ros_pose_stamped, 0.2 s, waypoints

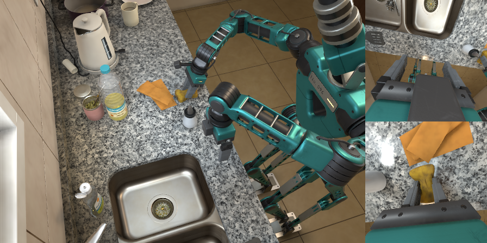R 465 -306 923, 35 1 -94, 0 -100 -1, 32. L 497 80 1136, 0 0 -100, 0 -100 0, 94. Camera 728 509 1929, -16 -55 -82, -96 29 -1
right_pose: {position: {x: 0.4650, y: -0.3057, z: 0.9232}, orientation: {x: -0.984, y: -0.002, z: -0.177, w: 0.004}}
right_gripper: {position: 0.0322}
left_pose: {position: {x: 0.4969, y: 0.0801, z: 1.1363}, orientation: {x: 1.000, y: 0.000, z: 0.000, w: 0.000}}
left_gripper: {position: 0.0940}

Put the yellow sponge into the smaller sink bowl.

right_pose: {position: {x: 0.4569, y: -0.3884, z: 0.9191}, orientation: {x: -0.985, y: 0.000, z: -0.175, w: 0.002}}
right_gripper: {position: 0.0297}
left_pose: {position: {x: 0.4972, y: 0.0793, z: 1.1361}, orientation: {x: 1.000, y: 0.000, z: 0.000, w: 0.000}}
